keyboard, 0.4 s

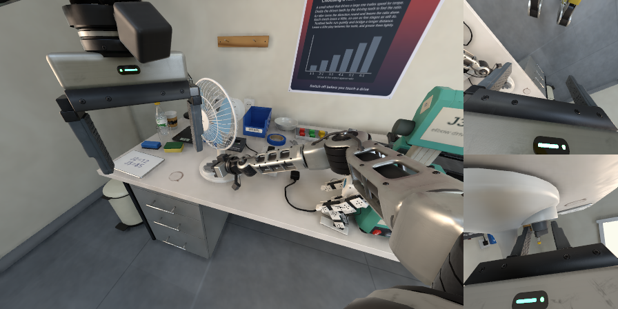R -91 433 558, -71 42 56, -62 0 -78, 41. L -108 125 193, 0 100 0, -90 0 -44, 110. Camera 487, 0 56 83, 100 0 0

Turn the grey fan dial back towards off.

R> d3 r1 s2
